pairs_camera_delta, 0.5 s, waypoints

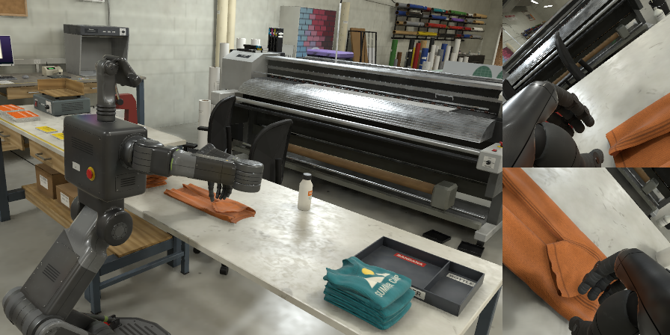R -145 120 1809, -10 96 26, 49 -18 85, 29, tips 15 25 124, 21 68 126, 4 69 125, -12 69 122, -28 71 109. L -329 14 2061, 20 80 57, -63 55 -55, 29, tips 15 -25 124, 21 -68 125, 4 -69 125, -12 -69 122, -27 -71 109. Base. Camera 778, 6 -95 -31

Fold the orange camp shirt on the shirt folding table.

R: position x=+101 y=-26 z=+10 rotation rx=+11.1 ry=-25.4 rz=-11.3 thumb thumb_x=+0 thumb_y=+0 thumb_z=+0 index index_x=+0 index_y=+1 index_z=+0 middle middle_x=+0 middle_y=+0 middle_z=+0 little little_x=+0 little_y=+0 little_z=+0 | L: position x=+0 y=+0 z=+0 grip=+1 thumb thumb_x=+0 thumb_y=+0 thumb_z=+0 middle middle_x=+0 middle_y=+0 middle_z=+0 ring ring_x=+0 ring_y=+0 ring_z=+0 little little_x=+0 little_y=+0 little_z=+0 | base forward=+0 left=+0 turn_left=+0.0
